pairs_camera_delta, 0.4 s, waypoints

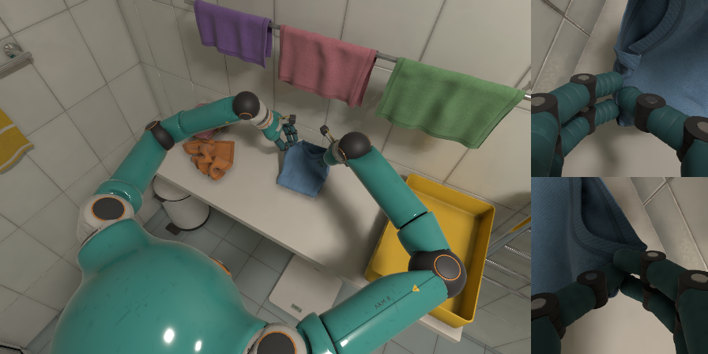R 195 -67 924, -3 1 100, 78 -62 3, 0, tips 0 -5 144, 12 4 145, -12 7 146. L 83 -117 965, 57 30 77, -12 95 -28, 0, tips 0 7 144, 12 -6 145, -12 -7 145. Base. Camera 1667, -2 -61 -79

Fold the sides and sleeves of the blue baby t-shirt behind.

R: position x=-19 y=+13 z=-32 rotation rx=-0.2 ry=+0.1 rz=-0.1 thumb thumb_x=+0 thumb_y=+3 thumb_z=-1 index index_x=+0 index_y=-1 index_z=+0 middle middle_x=+0 middle_y=-3 middle_z=-2 | L: position x=-18 y=+13 z=-32 rotation rx=+0.9 ry=-0.2 rz=+0.2 grip=+1 thumb thumb_x=+0 thumb_y=-1 thumb_z=+0 index index_x=+0 index_y=+2 index_z=-1 middle middle_x=+0 middle_y=+1 middle_z=-1 | base forward=+0 left=-1 turn_left=+0.0
